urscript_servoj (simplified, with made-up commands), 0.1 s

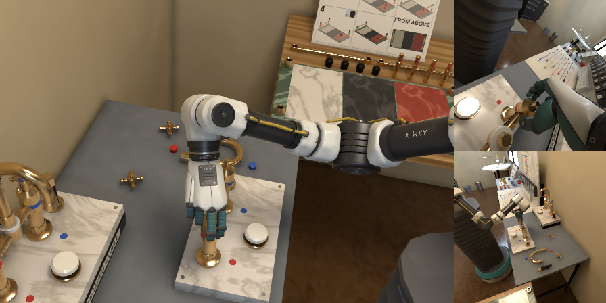R joints 18 38 95 78 -106 -76, 408 -330 158, 0 1 -100, -4 100 0, 47, tips 15 16 124, 24 78 125, 6 78 125, -10 40 66, -21 39 59. Torso joints 449. Base. Camera 513 281 938, -14 -71 -69, -99 12 8
servoj([0.3056, 0.6563, 1.6638, 1.3560, -1.8551, -1.3242])
rq_move(130)
set_thumb([0.015, 0.016, 0.124])
set_index([0.024, 0.078, 0.125])
set_middle([0.006, 0.078, 0.125])
set_ring([-0.010, 0.040, 0.066])
set_little([-0.021, 0.039, 0.059])
set_torso([0.449])
set_base([0.000, 0.000, 0.0000])

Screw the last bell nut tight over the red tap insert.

servoj([0.3128, 0.6492, 1.6598, 1.3486, -1.8692, -1.3245])
rq_move(129)
set_index([0.024, 0.079, 0.125])
set_base([0.000, 0.000, 0.0002])
